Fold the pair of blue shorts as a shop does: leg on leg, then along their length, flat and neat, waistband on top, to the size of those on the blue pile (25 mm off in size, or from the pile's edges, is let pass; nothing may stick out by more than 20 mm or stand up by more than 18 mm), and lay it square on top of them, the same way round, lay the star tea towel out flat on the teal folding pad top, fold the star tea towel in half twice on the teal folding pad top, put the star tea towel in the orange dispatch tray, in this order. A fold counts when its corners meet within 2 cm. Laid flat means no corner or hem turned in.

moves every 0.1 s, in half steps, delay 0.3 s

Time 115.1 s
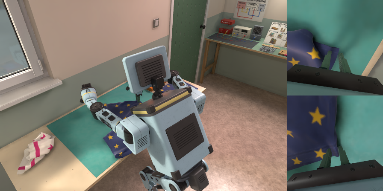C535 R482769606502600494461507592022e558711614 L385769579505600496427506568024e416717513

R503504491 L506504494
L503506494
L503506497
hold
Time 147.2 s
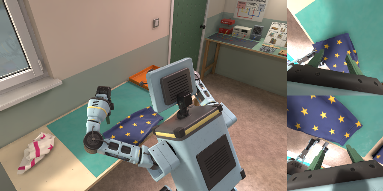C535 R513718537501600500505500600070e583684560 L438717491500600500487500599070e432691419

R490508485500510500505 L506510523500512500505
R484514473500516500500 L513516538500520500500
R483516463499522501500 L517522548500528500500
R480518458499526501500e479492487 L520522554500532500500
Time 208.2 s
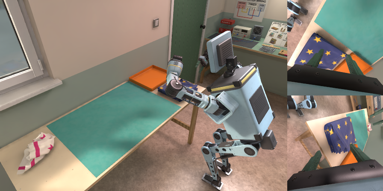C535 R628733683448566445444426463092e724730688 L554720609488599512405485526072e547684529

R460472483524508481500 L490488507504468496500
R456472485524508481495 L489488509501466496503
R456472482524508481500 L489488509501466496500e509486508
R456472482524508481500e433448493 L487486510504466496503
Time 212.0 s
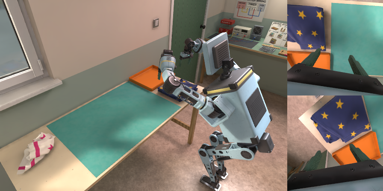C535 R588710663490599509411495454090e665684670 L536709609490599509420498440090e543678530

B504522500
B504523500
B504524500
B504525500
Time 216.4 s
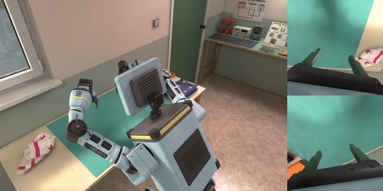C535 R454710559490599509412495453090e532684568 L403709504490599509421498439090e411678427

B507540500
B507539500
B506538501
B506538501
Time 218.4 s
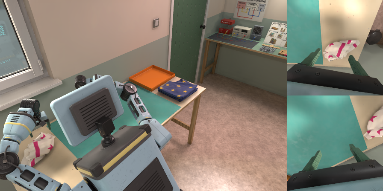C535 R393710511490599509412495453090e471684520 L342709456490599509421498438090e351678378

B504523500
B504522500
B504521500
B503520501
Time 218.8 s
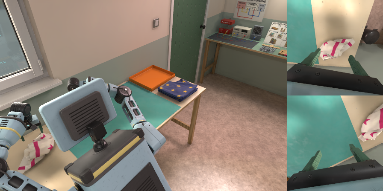C535 R385710504489599509412495453090e462684513 L334709449490599509421498438090e342678371

B503518501
B503517500
B503516500
B503515500
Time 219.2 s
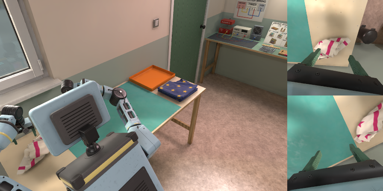C535 R378710499490599509412495452090e455684508 L326710443490599509422498438090e335678365

B502513500
B502512500
B502511500
B502510500
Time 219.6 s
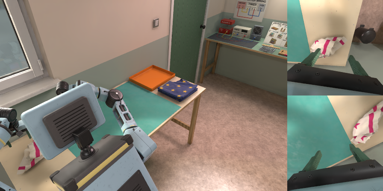C535 R372710494490599509412495452090e449684503 L321709439490599509422498438090e329678361

B501508500
B501507500
B501506500
B501504500
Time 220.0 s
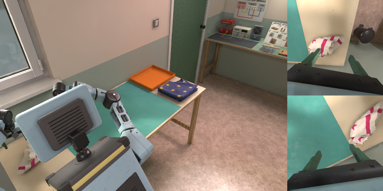C535 R369710492490599509412495452090e445684500 L317710436490599509422498438090e325678358

B500503500
hold
hold
hold
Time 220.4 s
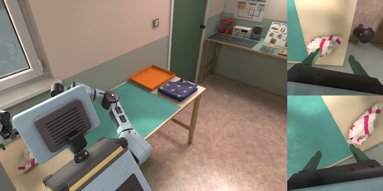C535 R367710490490599509412495452090e443684499 L316710435490599509422498438090e323678356

hold
L496510499499506499496
L489524494499512499500
L477546492496520499495
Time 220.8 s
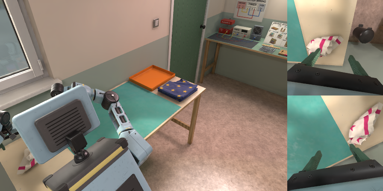C535 R367710490489599509412495452090e443684498 L316709435490599509422498438090e323678356

L469560492494528500495
L463568495494532497495
L462568496494532497495
L463568495493532499495e489532497
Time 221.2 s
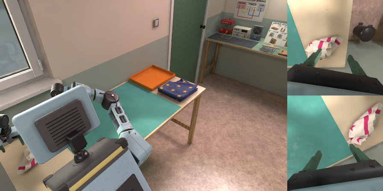C535 R367710490489599509412495452090e443684498 L313716433492599508415497447081e321681355

L466568492493532499495
L467572493494528497495
L470580499496520496495
L477584503496514496495
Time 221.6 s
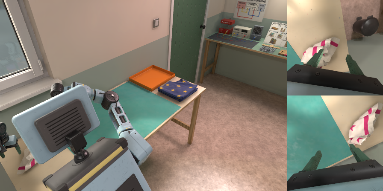C535 R367710490489599509412495452090e443684498 L305731432495600505405497470071e318689354

L486582506496510496495e497532514
L492564503497508497495
L492542500499504499495
L494520500500502500495
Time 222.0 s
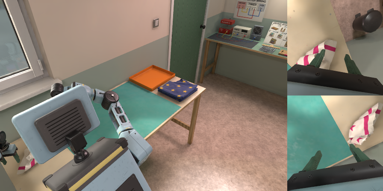C535 R367710490490599509412495452090e443684498 L299748432499600502401499484061e316698355

L499506499500500500495
L500500500500500500495
L500500500500500500494
hold
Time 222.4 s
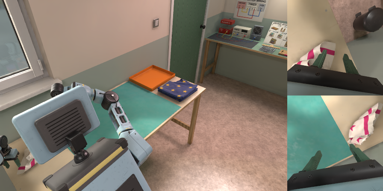C535 R367710490489599509412495452090e443684498 L298756432500600500401500487051e316702357

L501506499500498500500
L501514499
L501528499497496500500
L501536499497494500500
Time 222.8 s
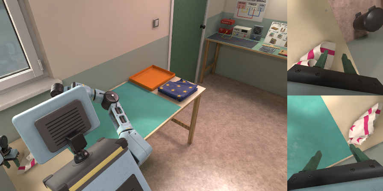C535 R367710490489599509412495452090e443684498 L298756432500600500401500487045e316702357

L501542499500492500500
L501540499500492500500
L501530499500494500500
L501518501
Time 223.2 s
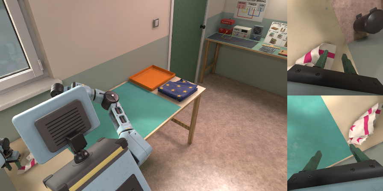C535 R367710490490599509412495452090e443684498 L298763432500600499401500483045e315705357

L500508500
hold
hold
hold
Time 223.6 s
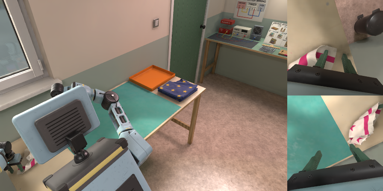C535 R367710490489599509412495452090e443684498 L298768432500600499402500480045e315708357

hold
L500502500
L500504500
L500506500
L500506500
L500506500
L500506500
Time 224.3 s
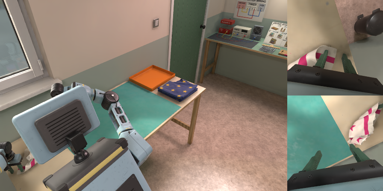C535 R367710490489599509412495452090e443684498 L298769431500600499402500480045e315708357

hold
L500506500
hold
hold
hold
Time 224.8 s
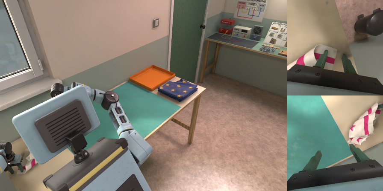C535 R367710490489599509412495452090e443684498 L298770432500600500402500480045e315709357

L500506500499500501495
L503506500
L504506501500498500494
L507506501
L506506500500500500495
L507504501
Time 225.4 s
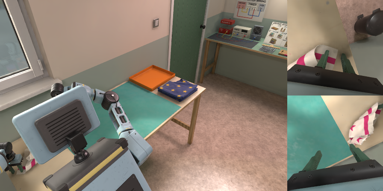C535 R367710490489599509412495452090e443684498 L299769432500600499402500480035e315709357

L506504500499500501495
L507506501
L507506501500500500495
L507506501
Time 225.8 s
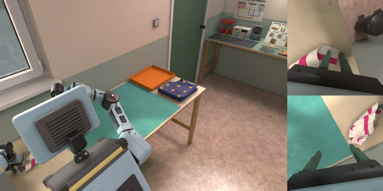C535 R367710490489599509412495452090e443684498 L300770432500600500402500479024e315709357

L506506500500500500495
L507506501
L507506501500500500495
L508506500
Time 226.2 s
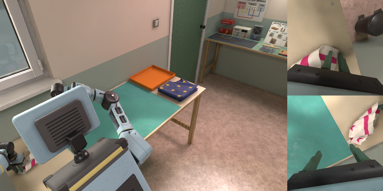C535 R367710490489599509412495452090e443684498 L301769432500600500402500479016e315709357

L506506500499500499497
hold
L503504500500500500503
hold
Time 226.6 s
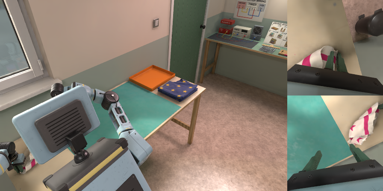C535 R367710490489599509412495452090e443684498 L303769432500600500402500479006e315709357

L500506500
L500506500
hold
hold
hold
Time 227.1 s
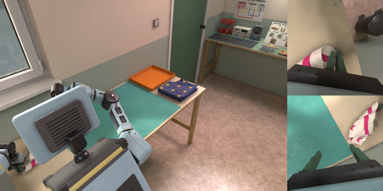C535 R367710490489599509412495452090e443684498 L303769433500600500402500479008e315709357

hold
L500506500500500500497
hold
hold
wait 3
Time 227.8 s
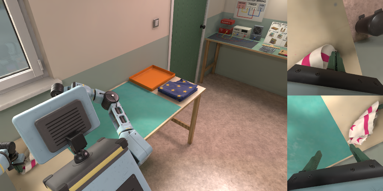C535 R367710490489599509412495452090e443684498 L303769433500600500402500479003e315709357

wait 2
L501496501
L503488503499502499500
L504476507499506499500
L504464507500506500500
L503458508500506500500
L503458508500506500500
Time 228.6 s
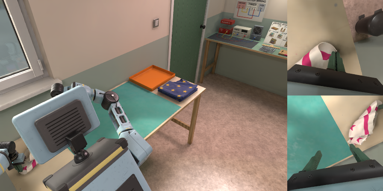C535 R367710490490599509412495452090e443684498 L303768433500600499402500479002e315708357

L501468507
L500480503500502500500
L500490503
hold
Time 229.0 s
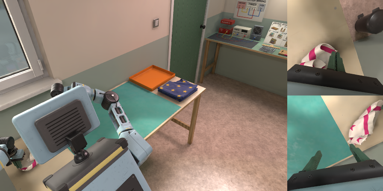C535 R367710490489599509412495452090e443684498 L304760435500600499401500484002e316705359

L500500500
hold
L500500500
L503488503501502501500
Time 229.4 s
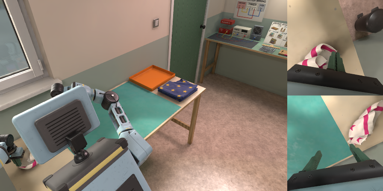C535 R367710490489599509412495452090e443684498 L304757435500600499401500485002e316704359

L507474510503506503500
L509454520504510507500e509472508
L510438527507514510500
L512426531509514511500
L513428530507514510500
